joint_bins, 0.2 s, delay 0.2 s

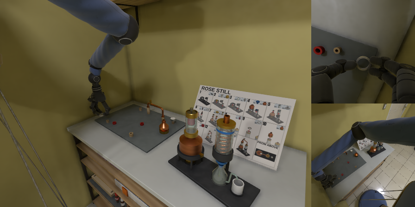R joints 67 -4 -110 75 -66 -18 67, 615 234 42, 0 1 -100, -21 98 1, 29, tips 0 -27 158, 15 25 160, -15 24 160. Torso joints 944. Base. Camera 102 -747 535, 68 62 -38, 65 -75 -5

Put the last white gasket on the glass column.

132 133 132 138 123 128 132 24 128 128 128 128 128 128 128 128 128 128 128 128 128
